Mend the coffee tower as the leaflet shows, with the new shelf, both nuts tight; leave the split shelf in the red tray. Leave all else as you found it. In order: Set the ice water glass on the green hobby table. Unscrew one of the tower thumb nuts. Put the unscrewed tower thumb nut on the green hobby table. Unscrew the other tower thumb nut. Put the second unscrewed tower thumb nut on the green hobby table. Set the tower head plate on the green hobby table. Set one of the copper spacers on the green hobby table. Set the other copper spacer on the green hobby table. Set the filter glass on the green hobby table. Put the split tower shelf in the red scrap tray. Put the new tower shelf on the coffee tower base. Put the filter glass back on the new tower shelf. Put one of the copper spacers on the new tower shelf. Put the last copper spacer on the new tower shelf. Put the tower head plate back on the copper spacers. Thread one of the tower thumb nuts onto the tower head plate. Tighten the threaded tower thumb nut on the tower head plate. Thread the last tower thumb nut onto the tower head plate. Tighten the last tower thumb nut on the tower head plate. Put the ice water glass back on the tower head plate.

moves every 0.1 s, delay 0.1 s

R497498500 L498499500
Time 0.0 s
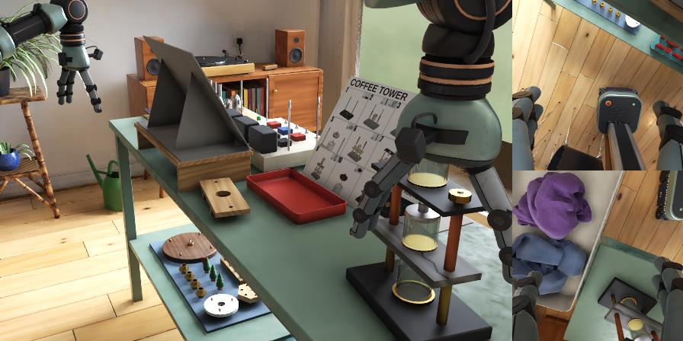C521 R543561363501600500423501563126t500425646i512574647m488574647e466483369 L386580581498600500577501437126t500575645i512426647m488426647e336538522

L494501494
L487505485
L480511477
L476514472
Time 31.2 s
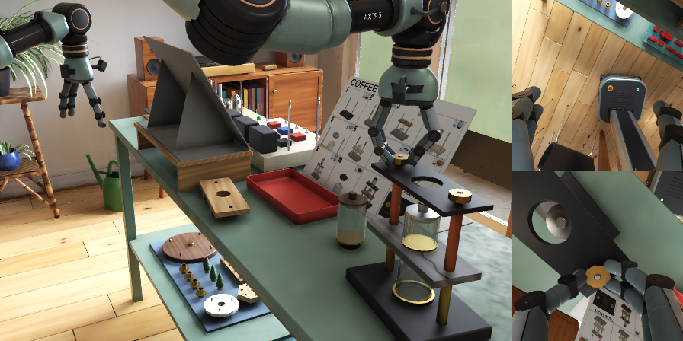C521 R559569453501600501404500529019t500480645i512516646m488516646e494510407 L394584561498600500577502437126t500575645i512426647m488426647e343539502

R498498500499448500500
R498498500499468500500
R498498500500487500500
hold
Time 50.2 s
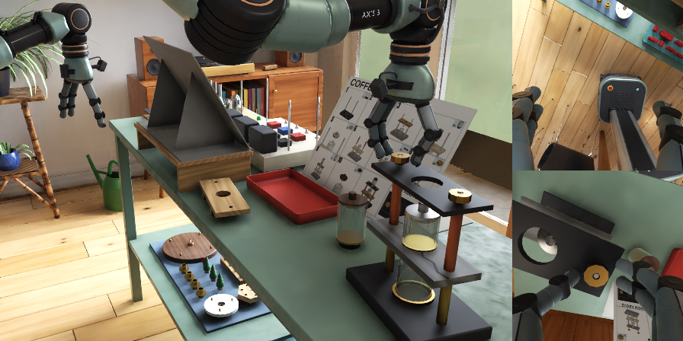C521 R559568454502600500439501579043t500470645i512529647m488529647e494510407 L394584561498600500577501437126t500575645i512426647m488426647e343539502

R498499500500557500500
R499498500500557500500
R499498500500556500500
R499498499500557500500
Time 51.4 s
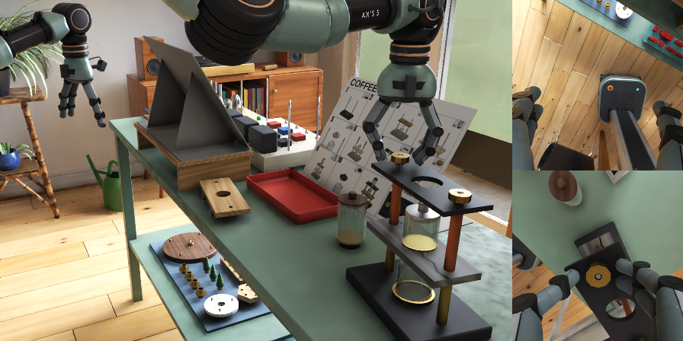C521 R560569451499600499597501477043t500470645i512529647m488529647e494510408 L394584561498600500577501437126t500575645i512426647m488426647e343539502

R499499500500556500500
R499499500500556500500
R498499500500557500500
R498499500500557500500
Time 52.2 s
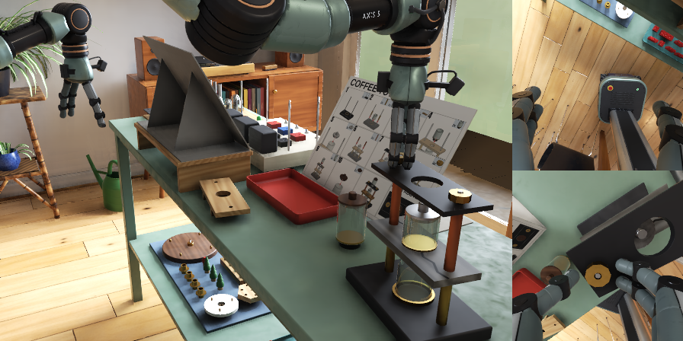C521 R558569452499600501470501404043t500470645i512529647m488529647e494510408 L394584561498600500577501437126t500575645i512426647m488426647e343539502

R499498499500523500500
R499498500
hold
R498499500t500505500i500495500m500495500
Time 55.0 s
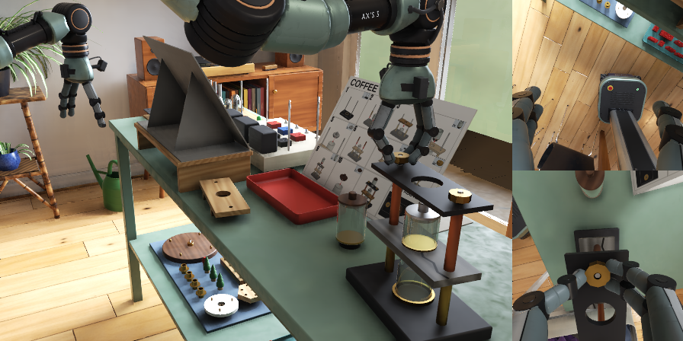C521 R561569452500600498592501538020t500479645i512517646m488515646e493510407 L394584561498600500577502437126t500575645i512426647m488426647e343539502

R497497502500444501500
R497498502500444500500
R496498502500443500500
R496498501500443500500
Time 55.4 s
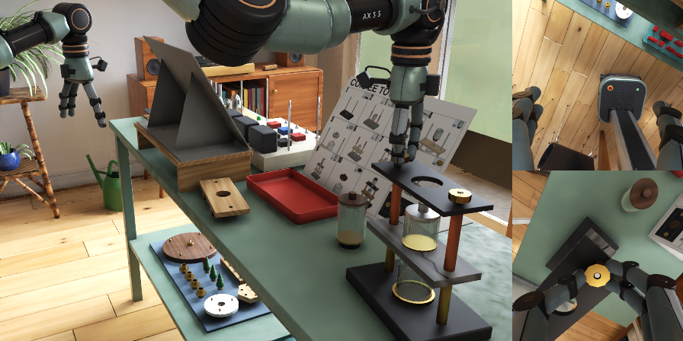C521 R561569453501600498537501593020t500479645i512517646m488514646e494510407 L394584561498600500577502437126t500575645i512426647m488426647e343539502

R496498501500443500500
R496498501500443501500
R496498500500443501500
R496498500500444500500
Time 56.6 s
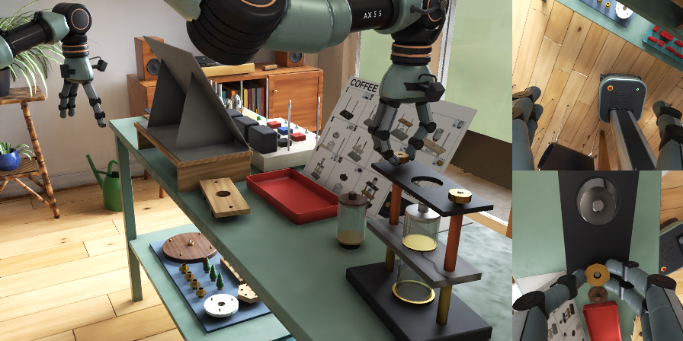C521 R558569453500600502408501462020t500479645i512517646m488514646e494510407 L394584561498600500577502437126t500575645i512426647m488426647e343539502

hold
Rt500515494i500486495m500490496
Rt500505499i500495499m500497499
Rt500499500i500501500m500501500
Rt500498500i500502500m500502500
Rt500497499i500503499m500503499
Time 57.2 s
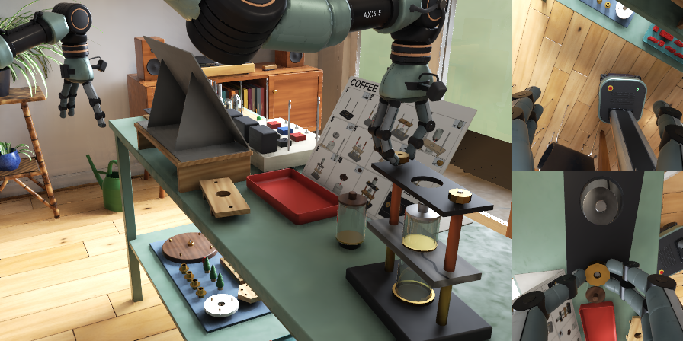C521 R558568453500600502408501461022t500478646i512518647m488516647e494510407 L394584561498600500577502437126t500575645i512426647m488426647e343539502

Rt500496499i500504499m500503499
Rt500491500i500509500m500513500
Rt500493500m500512500
Rt500497500m500508500
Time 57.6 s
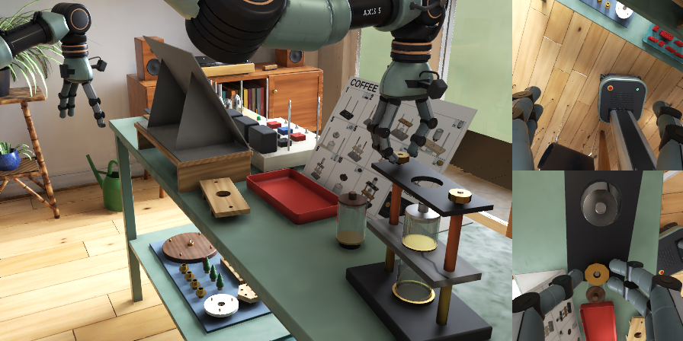C521 R558568453501600502408501461032t500473645i512523646m488521646e494509407 L394584561498600500577501437126t500575645i512426647m488426647e343539502

Rm500503500
R498499500500503500500
R498499500500522500500i500501500
R498499499500543500500
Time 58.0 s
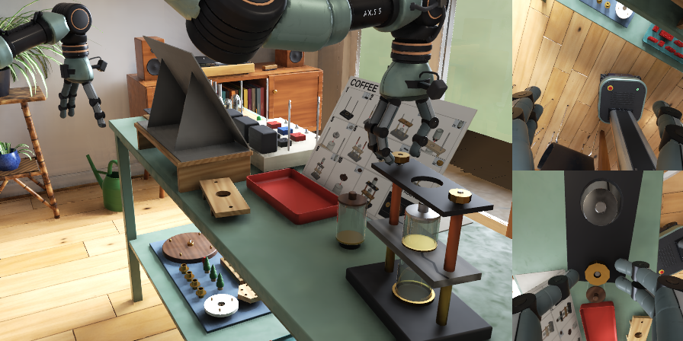C521 R558568453500600502408501462042t500469645i512528647m488529646e494510407 L394584561498600500577501437126t500575645i512426647m488426647e343539502

R498498499500554500500
R498498499500556500500
R499499500500556500500
R499499500500556500500
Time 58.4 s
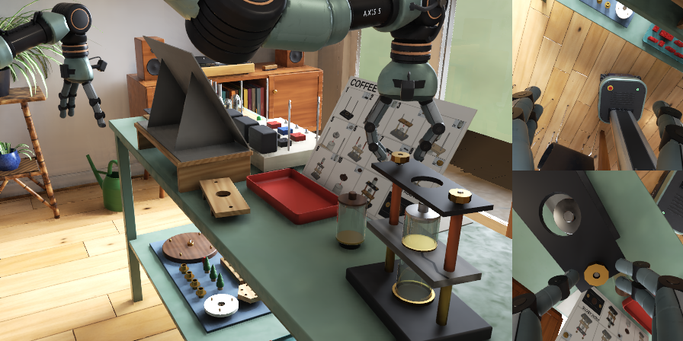C521 R559568454501600501405501531043t500469645i512529647m488529646e494509406 L394584561498600500577502437126t500575645i512426647m488426647e343539502

R498499500500556500500
R498499500500557500500
R498499500500557500500
R499499500500556500500
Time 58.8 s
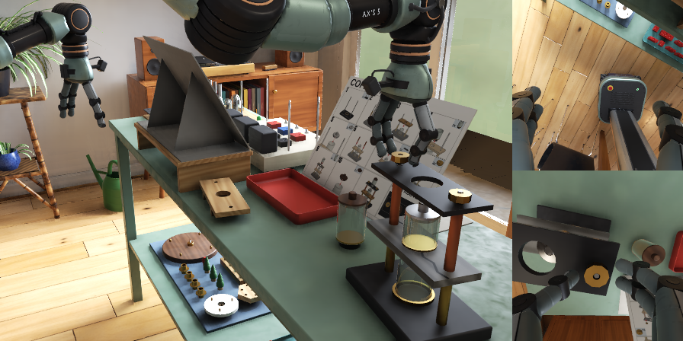C521 R560568454502600500458501591043t500469645i512529647m488529646e494510406 L394584561498600500577501437126t500575645i512426647m488426647e343539502

R498499500500557500500
R498499500500556500500
R498499500500556500500
R499498500500557500500
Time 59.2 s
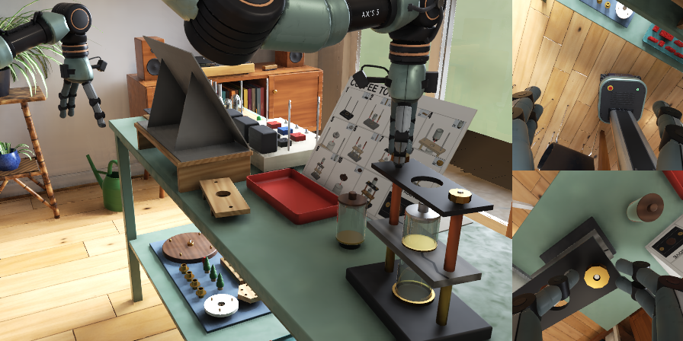C521 R561568453501600499536501593043t500469645i512529647m488529646e494510407 L394584561498600500577502437126t500575645i512426647m488426647e343539502

R499498500500557500500
R498498499500557500500
R498499499500556500500
R498499499500556500500
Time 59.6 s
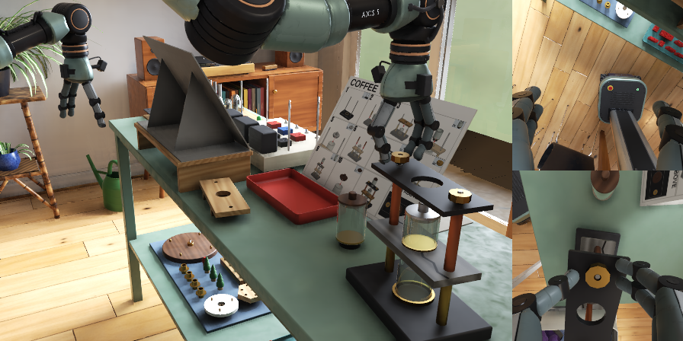C521 R561568452499600498593501537043t500469645i512529647m488529646e494510407 L394584561498600500577502437126t500575645i512426647m488426647e343539502

R498499500500557499500
R498498500500556499500
R498499500500556500500
R498499500500555500500
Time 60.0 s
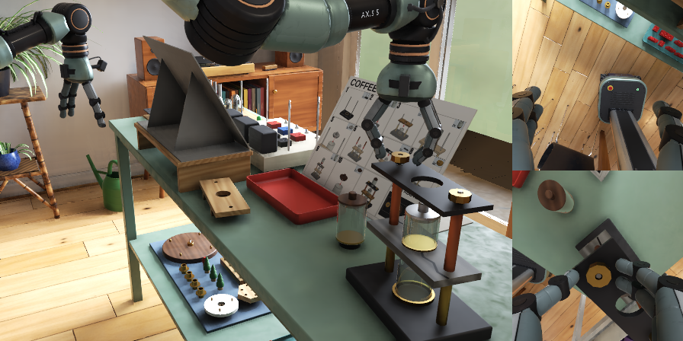C521 R560568451499600499590501457043t500469645i512529647m488529646e494510407 L394584561498600500577501437126t500575645i512426647m488426647e343539502

R499499500500555500500
R499499499500557500500
R498499500500556500500
R498499500500557500500
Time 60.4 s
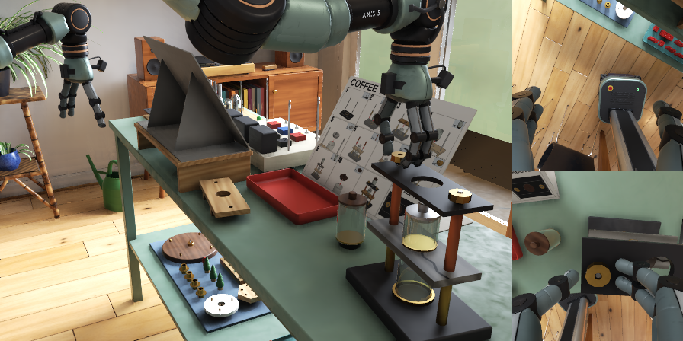C521 R559569451498600501531501405043t500469645i512529647m488529646e494510408 L394584561498600500577501437126t500575645i512426647m488426647e343539502

R498499500500557500500
R499499500500552500500
R499498500500534500500
R498498500
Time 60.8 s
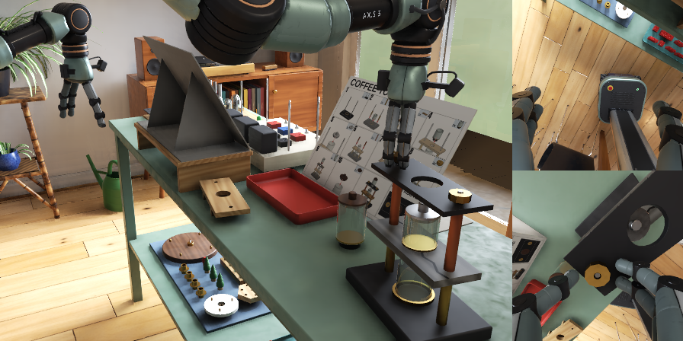C521 R558569452499600502453501412043t500469645i512529647m488529646e494510408 L394584561498600500577501437126t500575645i512426647m488426647e343539502

hold
Rt500503500i500496500m500496500
Rt500504500i500495500
Ri500495500m500495500
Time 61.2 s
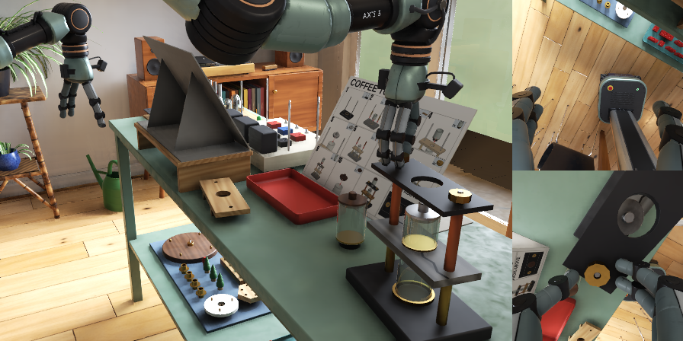C521 R558569452499600502444501417042t500470645i512528647m488528646e494510408 L394584561498600500577501437126t500575645i512426647m488426647e343539502

Rt500504500i500495500m500496500
Rt500504500i500495500m500496500
Rt500504500i500495500m500496500
Rt500504500i500495500m500496500
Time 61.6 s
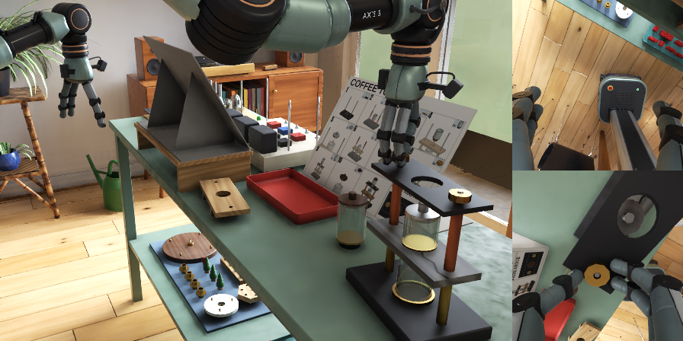C521 R558569452499600502444501417031t500475645i512522647m488523646e494510408 L394584561498600500577502437126t500575645i512426647m488426647e343539502

Rt500504500i500495500m500496500
Rt500499500i500495500m500496500
Rt500498500i500500499m500496500
R499499499500497499500i500500499m500496500
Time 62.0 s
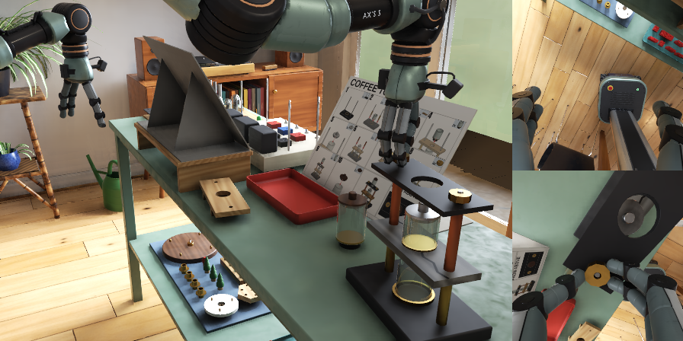C521 R558569452499600502444501417024t500477645i512519647m488518646e494510408 L394584561498600500577501437126t500575645i512426647m488426647e343539502

R499499500500478499500m500496500
R499498500500457500500t500503499i500497499m500499499
R499498500500446500500t500508498i500493498m500495498
R499499500500444500500t500513496i500489497m500492497
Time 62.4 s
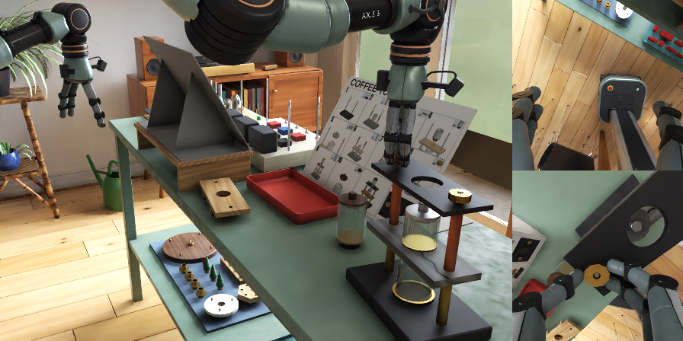C521 R558569452499600501472501404025t500476645i512519646m488516647e494510408 L394584561498600500577501437126t500575645i512426647m488426647e343539502

R499499500500444500500t500515495i500487496m500489496
R498498500500444500500t500515495m500488496
R498498500500443500500t500512495i500489496m500490496
R499498500500443500500t500512496
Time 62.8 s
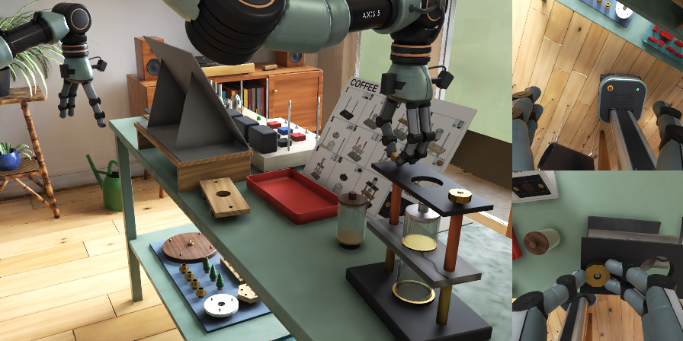C521 R559569451498600500550501413020t500479645i512517646m488515646e494510408 L394584561498600500577502437126t500575645i512426647m488426647e343539502

R498498501500445500500t500514495i500487496m500489496
R498498501501443500500t500512496i500489496m500490496
R498498501501444500500t500514495i500487496m500489496
R498498501500444500500t500516494i500485495m500487495
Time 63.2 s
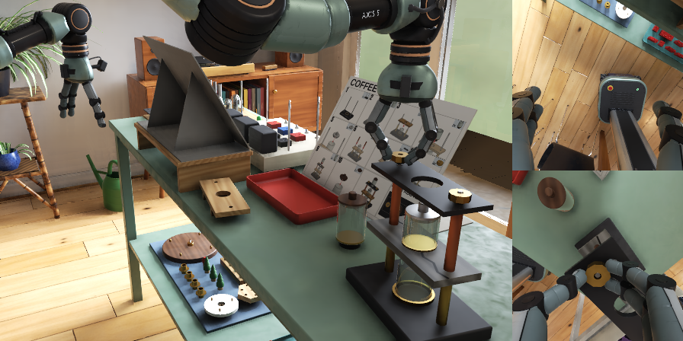C521 R560569451499600499598501478020t500479645i512517646m488515646e494510407 L394584561498600500577502437126t500575645i512426647m488426647e343539502

R498499501500444500500t500518493i500484494m500485494
R498499501500444500500
R497499501500443500500
R497499500500444500500m500486494
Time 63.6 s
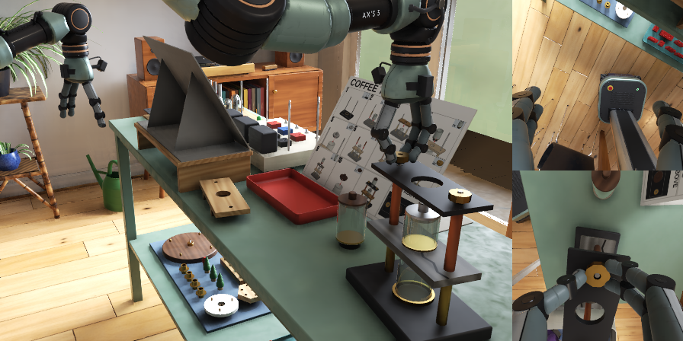C521 R561569452500600498583501556019t500479645i512516646m488515646e494510407 L394584561498600500577502437126t500575645i512426647m488426647e343539502

R497499500500444500500
R497499500500443500500
R497499500500443500500
R497499499500444501500
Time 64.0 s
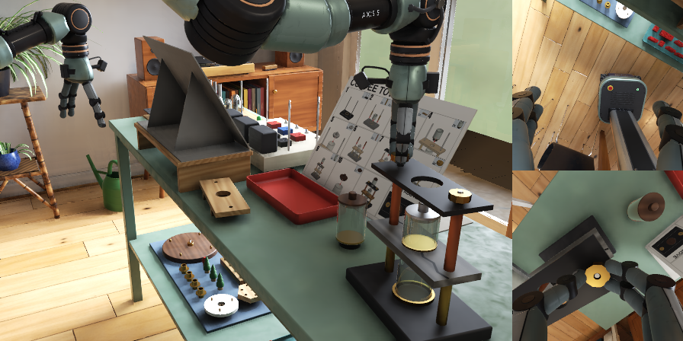C521 R561569453502600499515501599019t500479645i512516646m488514646e494510406 L394584561498600500577502437126t500575645i512426647m488426647e343539502

R497498499500444501500
R497498499500444500500
R497498499500443500500
R497497499499444500500
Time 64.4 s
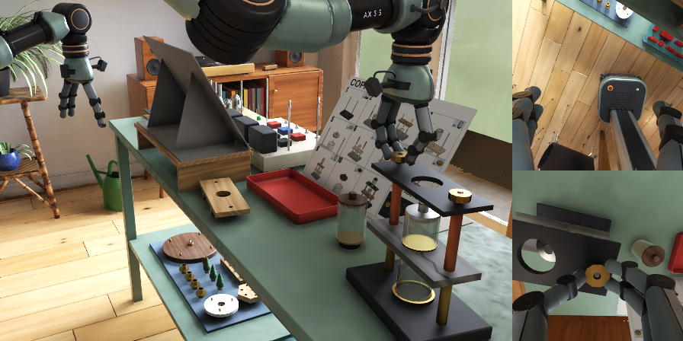C521 R560568454501600501439500579019t500479645i512516646m488514646e494510406 L394584561498600500577502437126t500575645i512426647m488426647e343539502

R497497500500444500500
R498498500500443499500
R498497499500445499500
R497497499500448500500
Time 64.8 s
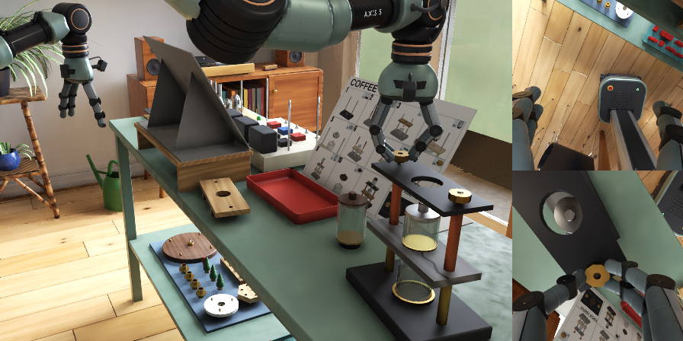C521 R559568454501600501400501509019t500479645i512516646m488514646e494510407 L394584561498600500577502437126t500575645i512426647m488426647e343539502

R498497499500466500500
hold
Rt500516494i500487495m500489496
Rt500512496i500490496m500492497
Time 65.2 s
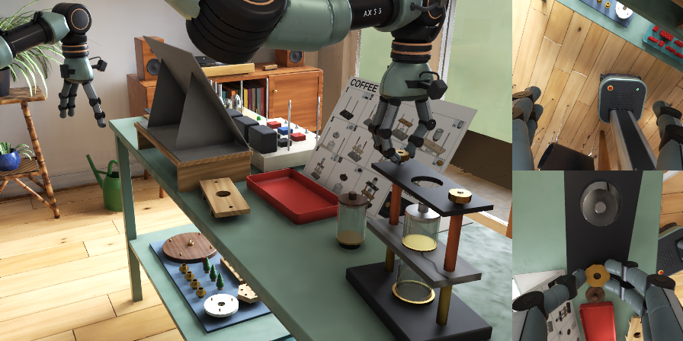C521 R558568453500600502408501460019t500479645i512516646m488514646e494509407 L394584561498600500577502437126t500575645i512426647m488426647e343539502

hold
R498497499
R498496500
R498494500
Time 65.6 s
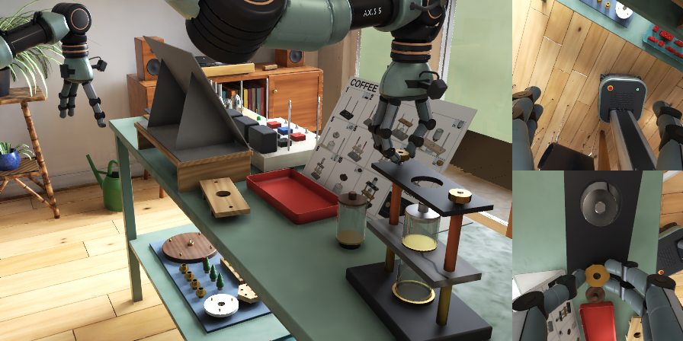C521 R558568453500600502408501460020t500479645i512516646m488515646e494509407 L394584561498600500577501437126t500575645i512426647m488426647e343539502

R498492500
R498492500
R498493501
R498494501
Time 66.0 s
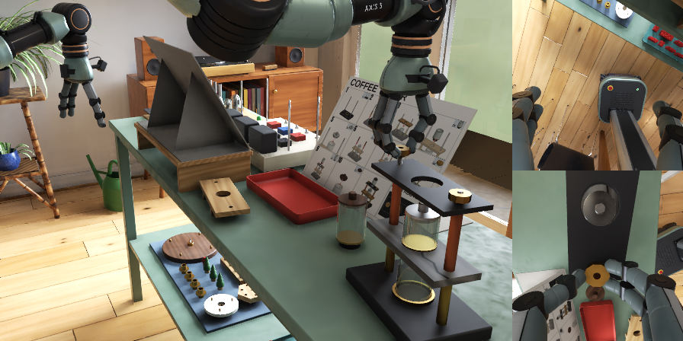C521 R558565453500600502408501460020t500479645i512516646m488515646e494509406 L394584561498600500577501437126t500575645i512426647m488426647e343539502

R499495500
hold
R499497499
hold
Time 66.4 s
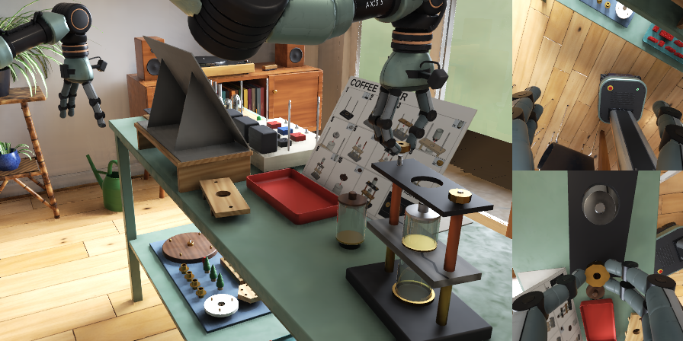C521 R558564453500600502408501461020t500479645i512516646m488515646e495508406 L394584561498600500577501437126t500575645i512426647m488426647e343539502

hold
R493499503500503500500
R487499507500508500500
R479498510500513500500
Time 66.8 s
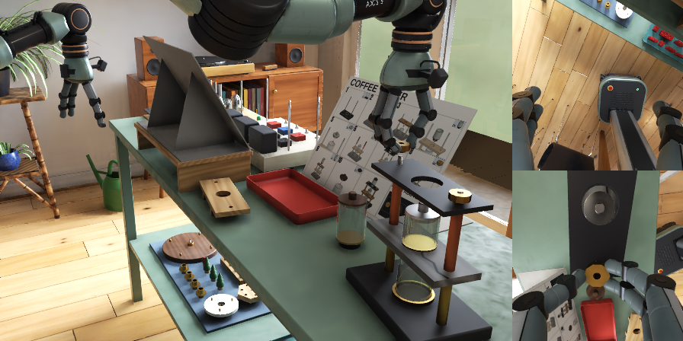C521 R558564453500600502408501462020t500479645i512516646m488515646e495508406 L394584561498600500577502437126t500575645i512426647m488426647e343539502

R474496513500517500500
R470497514500518500500
R470500515500518500500
R472508516500518500500
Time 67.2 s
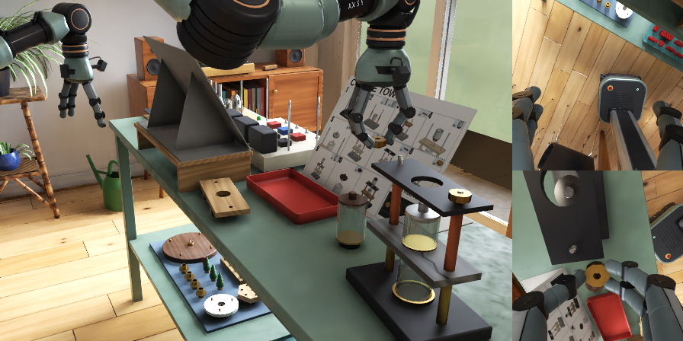C521 R548563459501600502401501483020t500479645i512516646m488515646e491511403 L394584561498600500577502437126t500575645i512426647m488426647e343539502

R475515517500518501500
R475520518500519501500
R477521518500518500500
R475523518500518500500
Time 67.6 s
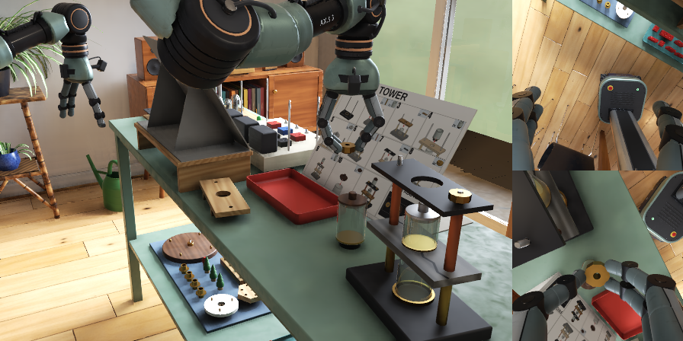C521 R538569466501600501401501510020t500479645i512516646m488515646e485518406 L394584561498600500577502437126t500575645i512426647m488426647e343539502

R475523518500518500500
R474523518500519500500
R476523517500519500500
R476524517500519500500
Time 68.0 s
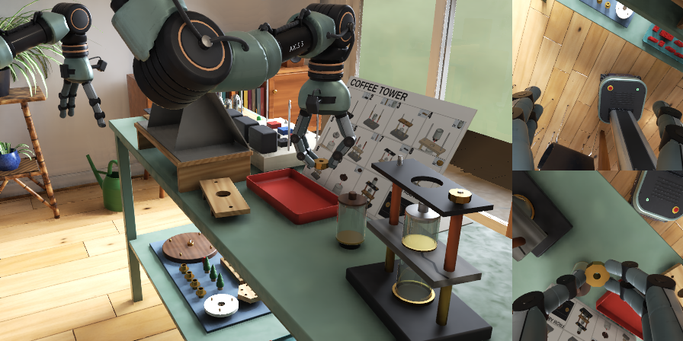C521 R528579474501600501407501537020t500479645i512516646m488515646e476526412 L394584561498600500577502437126t500575645i512426647m488426647e343539502

R477524517500518499500
R478525517500518499500
R480526516500518500500
R482526515500518500500
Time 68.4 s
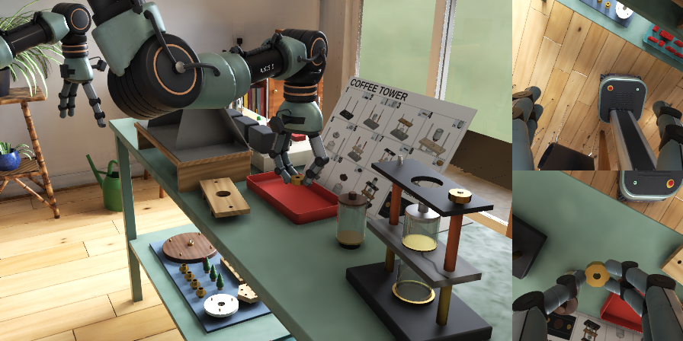C521 R519591481502600500420501561020t500479645i512516646m488515646e466532420 L394584561498600500577501437126t500575645i512426647m488426647e343539502

R483526514501518500500t500514494i500489495
R482527514501519500500t500516493i500487495m500490496
R483526514500518499500t500518492i500486494m500488495
R483526514500518499500t500518492i500485494m500487495
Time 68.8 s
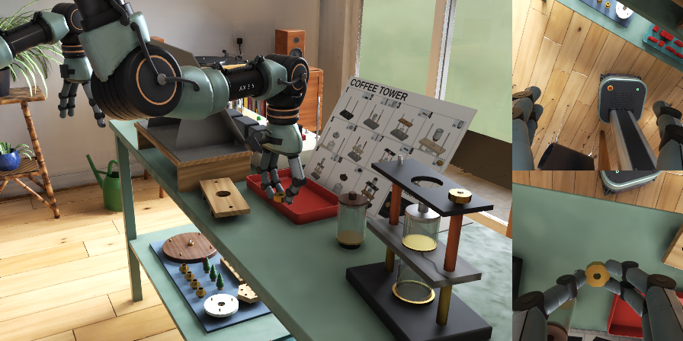C521 R512602487501600500440500580020t500479645i512516646m488515646e459535427 L394584561498600500577501437126t500575645i512426647m488426647e343539502

R484527513500518500500
R489529508500519500500
R494530503500518500500
R498526500500514499500
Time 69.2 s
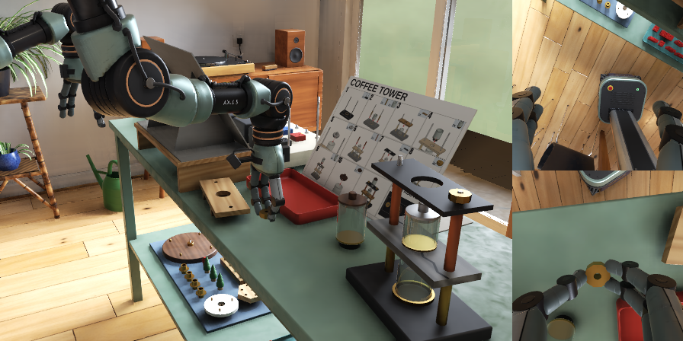C521 R506615492501600499463501593019t500480644i512516646m488515646e454536434 L394584561498600500577501437126t500575645i512426647m488426647e343539502

R499522500501510499500
R499515500501505500500
R499509499
R500504500t500515494i500486495m500489496
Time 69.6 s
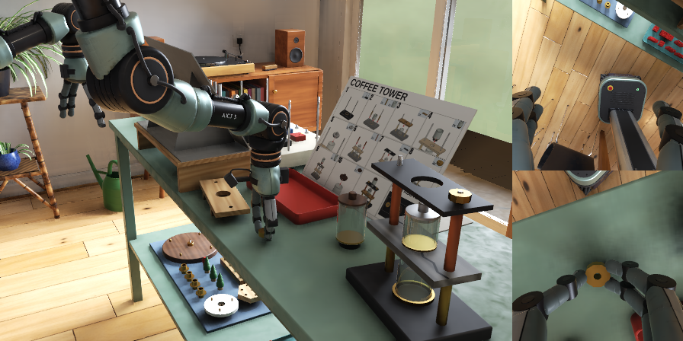C521 R506624493501600499478501598019t500480644i512516646m488515646e455535437 L394584561498600500577501437126t500575645i512426647m488426647e343539502

R499502499t500511496i500489496m500492497
R499501499
Rt500512496
hold
